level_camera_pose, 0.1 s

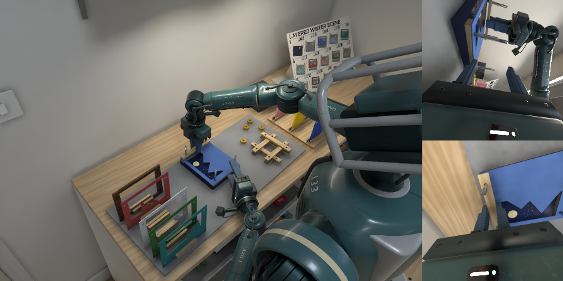R -32 839 842, 0 100 0, 71 0 -71, 17. L 94 812 708, -28 -1 96, 1 -100 -1, 64. Base. Camera 1694, 2 69 72, 100 -3 0
R492710460500600500571500429017 L523703427472499596501400499064 B500500500

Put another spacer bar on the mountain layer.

R492711460500600500571500429012
